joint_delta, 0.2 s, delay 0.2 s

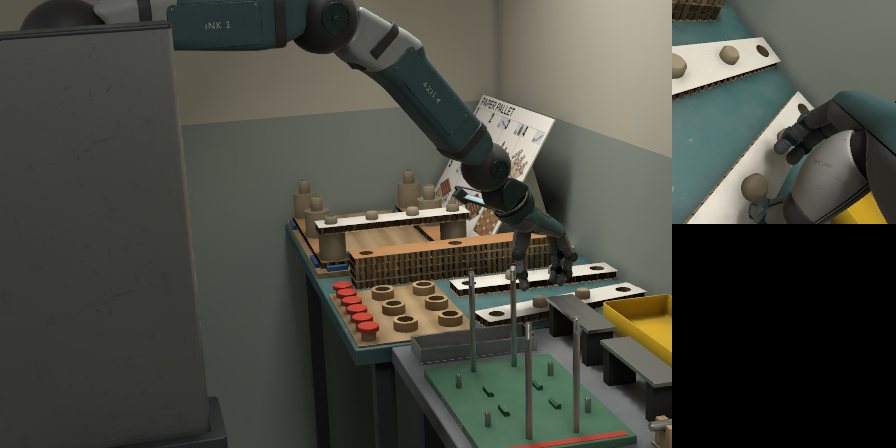R joints 76 82 57 4 0, 247 -691 48, 0 0 -100, 24 -97 0, 47, tips 15 16 124, 21 78 125, 4 78 125. Torso joints 868. Base. Camera -1184 -75 563, 95 -19 -25, -21 -98 -6

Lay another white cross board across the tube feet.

R499544462494501500t499500500i500500500 B500500500
